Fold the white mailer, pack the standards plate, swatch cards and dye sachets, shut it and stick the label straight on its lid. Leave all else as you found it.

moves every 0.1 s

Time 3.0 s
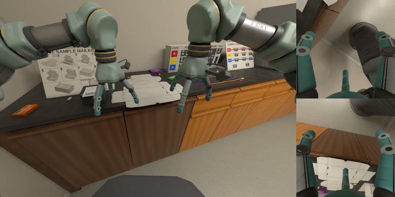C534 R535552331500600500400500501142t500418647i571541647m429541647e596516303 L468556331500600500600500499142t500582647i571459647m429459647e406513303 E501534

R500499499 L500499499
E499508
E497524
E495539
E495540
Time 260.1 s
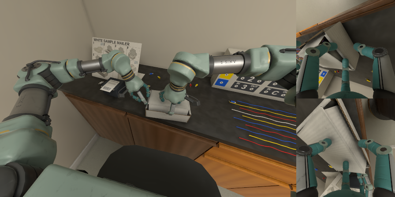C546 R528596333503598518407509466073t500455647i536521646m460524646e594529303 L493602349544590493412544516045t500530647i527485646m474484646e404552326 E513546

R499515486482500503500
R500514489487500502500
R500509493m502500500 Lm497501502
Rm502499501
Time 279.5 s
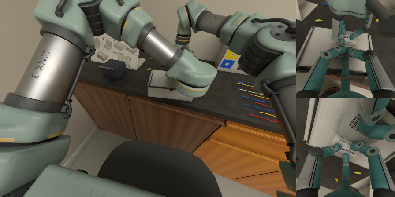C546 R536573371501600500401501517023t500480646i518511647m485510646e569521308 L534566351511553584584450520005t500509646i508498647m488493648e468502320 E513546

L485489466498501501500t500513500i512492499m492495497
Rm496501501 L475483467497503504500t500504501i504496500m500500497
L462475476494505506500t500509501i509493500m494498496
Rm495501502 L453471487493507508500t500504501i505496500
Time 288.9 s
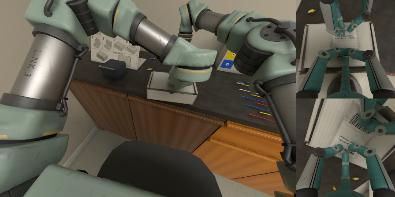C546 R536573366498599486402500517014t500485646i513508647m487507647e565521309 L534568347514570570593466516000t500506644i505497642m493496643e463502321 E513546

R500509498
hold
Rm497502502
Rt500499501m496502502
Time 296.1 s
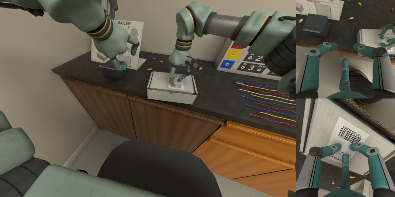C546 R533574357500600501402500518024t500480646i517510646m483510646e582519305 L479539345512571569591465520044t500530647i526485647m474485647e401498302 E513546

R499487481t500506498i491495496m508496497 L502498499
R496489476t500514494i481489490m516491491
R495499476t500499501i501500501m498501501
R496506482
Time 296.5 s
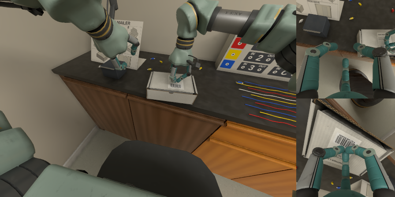C546 R532571351500600500402500518002t500489643i506504642m493504642e584516302 L479539345512571569591465520044t500530647i526485647m474485647e401498301 E513546

R498512490
R500513496
R501509498
Ri501501500
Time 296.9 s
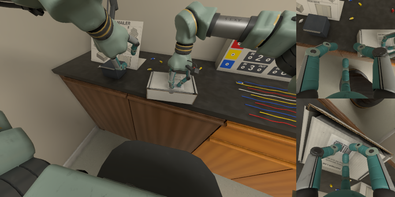C546 R531574348500600500402500518021t500481646i516509647m484509646e586518303 L479539345512571569591465520044t500530647i526485647m474485647e401498302 E513546

hold
Rm498501501
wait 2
Ri502501500
hold
Rm497501502 L501498498
Ri500500501
Ri499500500
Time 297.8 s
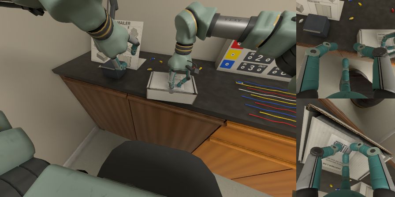C546 R531574348500600500402500518022t500481646i518510647m484509646e586518303 L479539345512571570591465520044t500530647i526485647m474485647e401498302 E513546

Rt500498501
hold
Rm496501502
R501502499
R504489499
R509474498499500502500t500495501i502501500m493503502
R521460493501500505500
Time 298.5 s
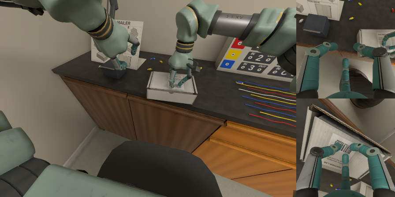C546 R532571348500600500402500518026t500479647i517510646m481510648e586517301 L479539345512571569591465520044t500530647i526485647m474485647e401498302 E513546

R534455486502500509500i503502500m498502499
R545456481502500512500t500498499i504502500m499501499
R551459481502500514500t500498499i504502500
R553463481502500513500t500497499i504502500m498502499 L502499499
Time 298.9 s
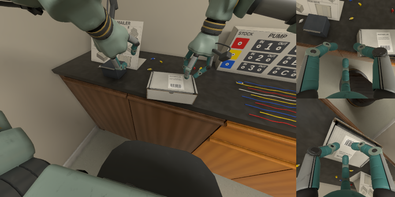C546 R543558344489599502402489518033t500475647i520512646m478512647e601512291 L479539344512571570591465520044t500530647i526485647m474485647e401497302 E513546

R554467480502500512500t500497500i504502500m497502500
R554470479502500510500t500497500
R555471478502500509500t500497500i503502500m497502500
R556472477501500508500i502501500
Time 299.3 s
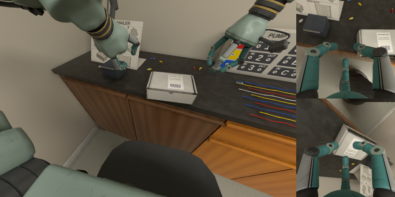C546 R564545337474596505405473517041t500471646i525514647m475514647e616512278 L479539345512571569591465520044t500530647i526485647m474485647e401498302 E513546

R554474478501500508500
R537482485
hold
R502497498
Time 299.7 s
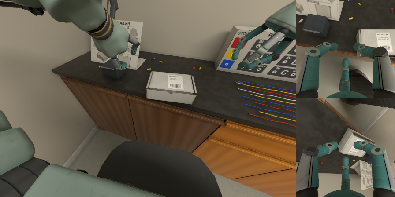C546 R578538332466594506408466517044t500470646i526515647m474515647e622512269 L479539345512571570591465520044t500530647i526485647m474485647e400498302 E513546

hold
hold
hold
hold
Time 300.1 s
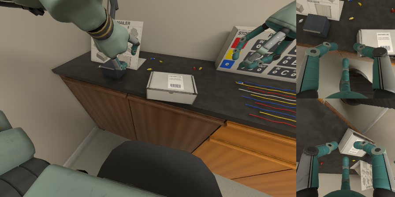C546 R578538331467594505407466517044t500470646i526515647m474515647e623512268 L479539345512571569591465520044t500530647i526485647m474485647e401498302 E513546

hold
hold
hold
hold
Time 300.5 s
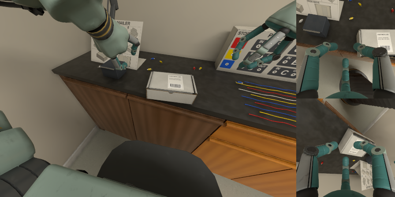C546 R578538331467594505407466517044t500470646i526515647m474515647e623512268 L479539345512571570591465520044t500530647i526485647m474485647e401498302 E513546

hold
hold
hold
hold
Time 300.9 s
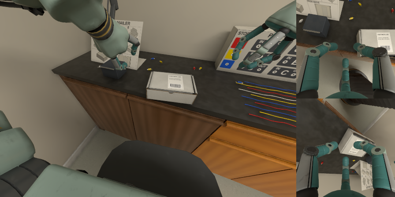C546 R578538331467594505407466517044t500470646i526515647m474515647e623512268 L479539345512571569591465520044t500530647i526485647m474485647e401498302 E513546

hold
hold
R500499499
done
